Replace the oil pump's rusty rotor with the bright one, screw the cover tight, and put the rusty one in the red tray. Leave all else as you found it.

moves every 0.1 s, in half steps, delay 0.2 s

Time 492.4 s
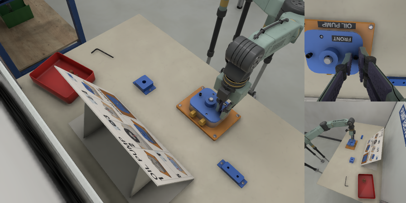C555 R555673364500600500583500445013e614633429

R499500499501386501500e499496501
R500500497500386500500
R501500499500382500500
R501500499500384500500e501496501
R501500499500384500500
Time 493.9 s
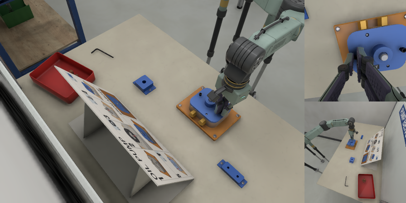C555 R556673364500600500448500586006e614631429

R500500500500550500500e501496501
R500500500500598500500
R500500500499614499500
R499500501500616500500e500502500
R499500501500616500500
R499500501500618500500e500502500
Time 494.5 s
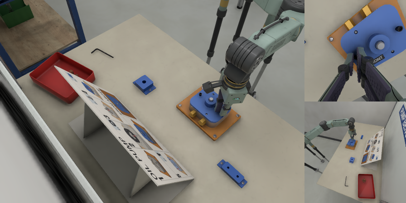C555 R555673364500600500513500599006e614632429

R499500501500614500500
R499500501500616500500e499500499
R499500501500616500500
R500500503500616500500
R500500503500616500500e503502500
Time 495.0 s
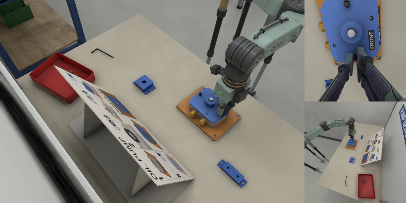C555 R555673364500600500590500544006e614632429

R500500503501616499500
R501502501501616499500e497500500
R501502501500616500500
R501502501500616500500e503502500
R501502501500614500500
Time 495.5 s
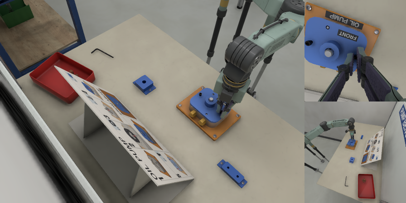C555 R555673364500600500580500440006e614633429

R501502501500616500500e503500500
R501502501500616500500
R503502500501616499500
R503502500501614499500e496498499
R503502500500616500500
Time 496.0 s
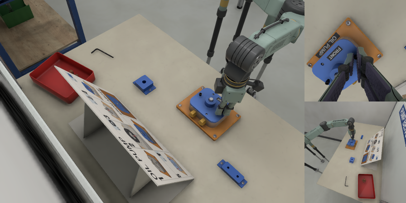C555 R555673364500600500483499401006e615634429

R501502499500616500500
R501502499500614500500e499500499
R501502499500608500507
R501502499500568500500
R500502500500524500500
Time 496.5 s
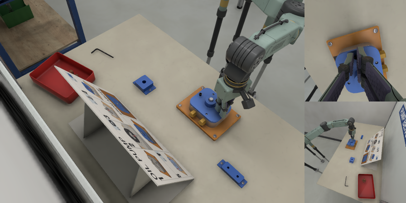C555 R556673364500600500402500478006e614634429

hold
hold
hold
R500498500500452500500
R499500501500404500500e500494500
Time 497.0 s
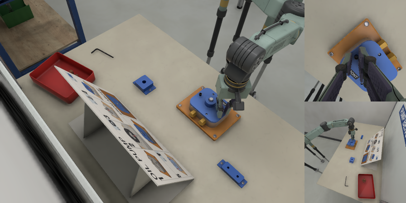C555 R556673364500600500400500498013e614635429

R499500501500384500500
R499500501500382500500
R499500501500384500500e500498500
R499500501500386500500
R500500500500386500500e501496501
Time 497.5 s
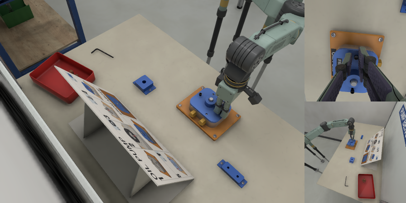C555 R556673364500600500449500414013e615634429

R497500500501384501500
R499500499500384500500e499496501
R499500499500384500500
R500500500500386500500e500496500
R500500500500386500500
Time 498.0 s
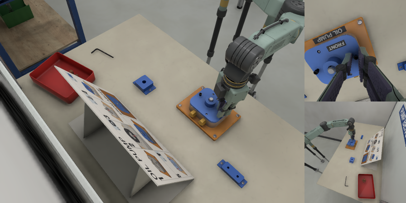C555 R555673364500600500552500415013e614634429

R499500499500382500500e497494500
R499500499500384500500
R499498499500384500500
R501500499500384500500e501498501
R501500499500384500500
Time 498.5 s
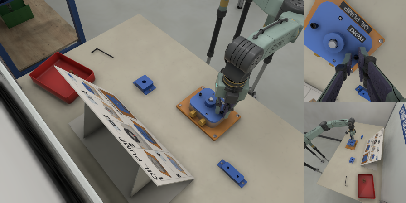C555 R555673364500600500600500507013e614633429

R501500499500384500500e503496503
R501502499500384500500
R501500499500386500500e503496503
R501500499500384500500
R501500499500386500500e504496504
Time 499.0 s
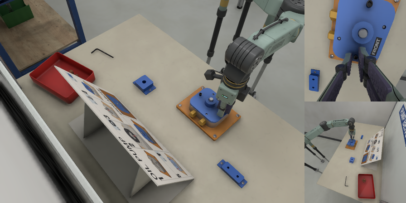C555 R555673364500600500540500592013e614632429

R500500500500386500500
R501500501500392500494e501492501
R501500501500434500500
hold
R500498500500496500500
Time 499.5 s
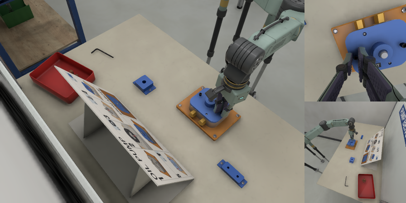C555 R556673364500600500452500588009e614631429

hold
hold
R500500500500550500500
R500500500500598500500
R500500500500614500500e500502500
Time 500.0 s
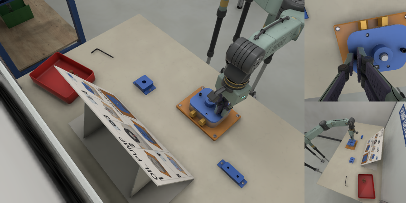C555 R556673364500600500453500588006e614631430

R499500501500616500500
R499500501500616500500e500500500
R499500501500614500500
R499500501500616500500
R499500501500614500500e499500499
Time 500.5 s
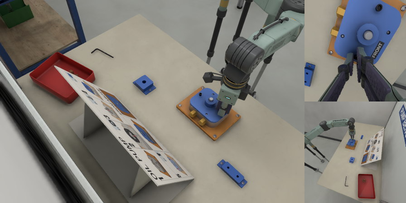C555 R555673364500600500564500577006e614632429

R499500501500616500500
R500500503500616500500
R500500503500616500500e503502500
R500500503500616500500
R501500501500616500500e499498499
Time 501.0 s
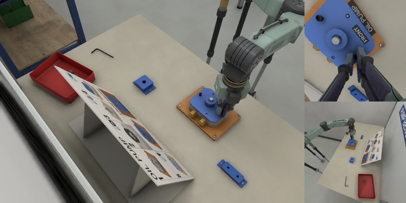C555 R555673364500600499598500480006e614633429

R501500501501616499500
R501500501500614500500
R501500501500614500500e503500500
R501500501500616500500
R501500501500614500500
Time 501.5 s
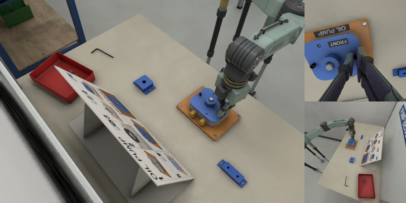C555 R555673364500600500526500404006e614634429

R503500500500616500500e500500500
R503500500500614500500
R503500500500618500500e500498500
R501500499500616500500
R501500499500616500500
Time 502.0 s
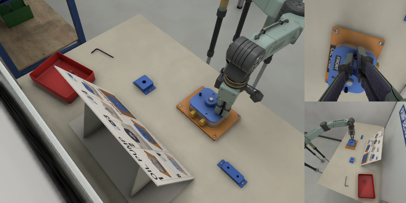C555 R556673364500600500435500424006e615634429

R501500499500606500507e500500500
R500500500500566500500
hold
R500502500500504500500
hold
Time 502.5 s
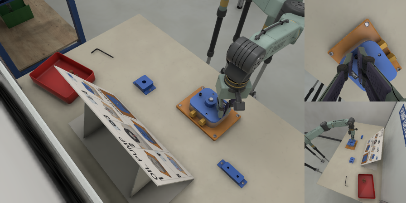C555 R556673364500600500400500498012e614634429

R500500500
hold
hold
R499500501500450500500
R499500501500402500500e500496500
R499500501500386500500
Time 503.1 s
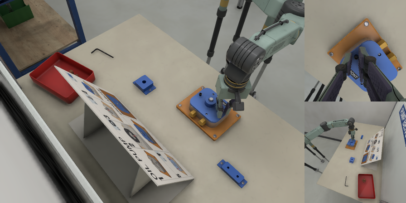C555 R556673364500600500400500494013e614635429

R500498500500384500500
R500500500500386500500e500498500
R499500501500386500500
R499500501500384500500e501494501
R499500501500384500500
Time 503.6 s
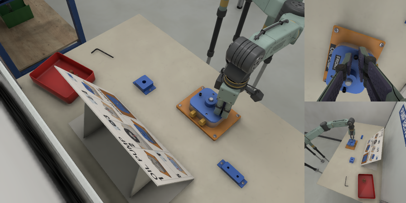C555 R556673364500600500457500410013e614634429

R500500500500386500500
R499500499500382500500e497496500
R499500499500384500500
R499500499500386500500e497496500
R499500499501384501500
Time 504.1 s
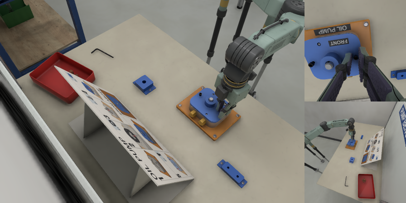C555 R555673364500600500569500428013e614634429

R499500499500386500500e497494500
R500500500500384500500
R501498499500384500500
R501500499500386500500e501498501
R500500497500386500500
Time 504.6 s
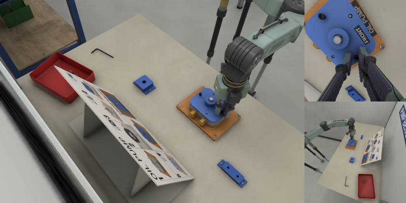C555 R555673364500600500596500529013e614633429

R501500499500384500500e503496503
R501502499500384500500
R501500499500386500500e503496503
R501500499500386500500
R503500500500384500500e501490501
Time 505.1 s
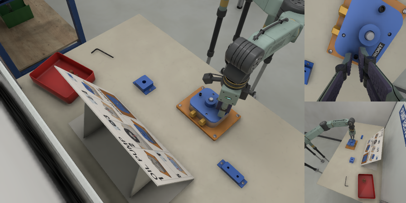C555 R555673363500600500530500595013e614632429

R501500501500390500494
R501498501500434500500
R500500500500476500500
hold
hold
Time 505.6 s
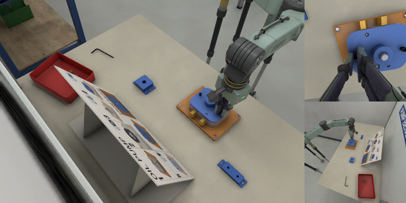C555 R556673364500600500449500586006e614631430

hold
R500502500500548500500
R500502500500596500500e499500499
R500502500500616500500
R499502501500616500500
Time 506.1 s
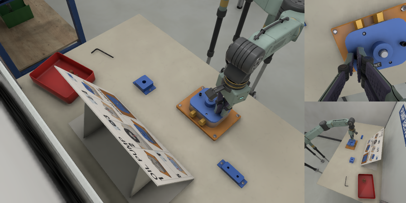C555 R555673363500600500481500598006e614631429

R499502501500616500500e499502499
R499502501500616500500
R499502501500614500500
R499502501500614500500e503502500
R499502501500616500500
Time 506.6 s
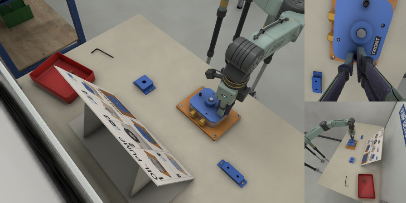C555 R555673364500600500571500570006e614632429

R500502503500616500500
R500502503500616500500e503502500
R500502503500616500500
R501502501501616499500
R501502501501616499500e497500500
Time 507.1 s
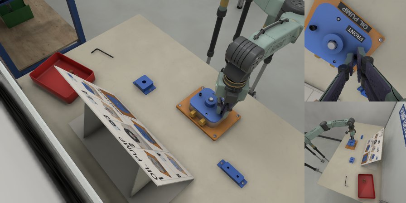C555 R555673364499600499595500469006e614633429

R501502501500618500500
R501502501500614500500e504504501
R501502501500616500500
R501502501500614500500e500498500
R503502500500616500500
